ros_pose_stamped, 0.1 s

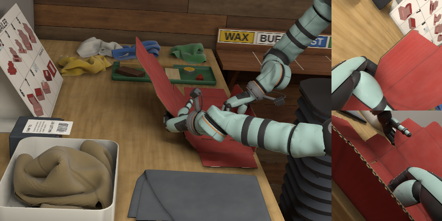R 395 20 13, 19 5 -98, 96 21 20, 0, tips 11 41 102, 17 37 103, 2 38 103. L 566 102 86, 12 -99 4, -76 -6 65, 50, tips 5 16 100, 18 -46 105, 3 -47 107. Base. Camera 615 1386 645, -2 -92 -40, -100 -1 7
right_pose: {position: {x: 0.3949, y: 0.0196, z: 0.0130}, orientation: {x: 0.622, y: 0.777, z: 0.080, w: 0.060}}
right_gripper: {position: 0.0000}
right_thumb: {thumb_x: 0.0108, thumb_y: 0.0409, thumb_z: 0.1018}
right_index: {index_x: 0.0174, index_y: 0.0367, index_z: 0.1034}
right_middle: {middle_x: 0.0025, middle_y: 0.0383, middle_z: 0.1028}
left_pose: {position: {x: 0.5663, y: 0.1017, z: 0.0857}, orientation: {x: 0.645, y: -0.252, z: 0.339, w: 0.637}}
left_gripper: {position: 0.0499}
left_thumb: {thumb_x: 0.0048, thumb_y: 0.0159, thumb_z: 0.1002}
left_index: {index_x: 0.0180, index_y: -0.0462, index_z: 0.1054}
left_middle: {middle_x: 0.0034, middle_y: -0.0469, middle_z: 0.1066}
base: {forward: 0.0000, left: 0.0000, turn_left: 0.000}

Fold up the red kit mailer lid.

right_pose: {position: {x: 0.3966, y: 0.0170, z: 0.0015}, orientation: {x: 0.623, y: 0.776, z: 0.074, w: 0.061}}
right_thumb: {thumb_x: 0.0165, thumb_y: 0.0627, thumb_z: 0.0890}
right_index: {index_x: 0.0155, index_y: 0.0223, index_z: 0.0949}
right_middle: {middle_x: 0.0047, middle_y: 0.0318, middle_z: 0.0994}
left_pose: {position: {x: 0.5532, y: 0.1008, z: 0.0922}, orientation: {x: 0.629, y: -0.309, z: 0.368, w: 0.611}}
left_gripper: {position: 0.0472}
left_thumb: {thumb_x: 0.0047, thumb_y: 0.0158, thumb_z: 0.1002}
left_index: {index_x: 0.0177, index_y: -0.0441, index_z: 0.1054}
left_middle: {middle_x: 0.0035, middle_y: -0.0439, middle_z: 0.1052}
base: {forward: -0.0001, left: 0.0001, turn_left: 0.000}
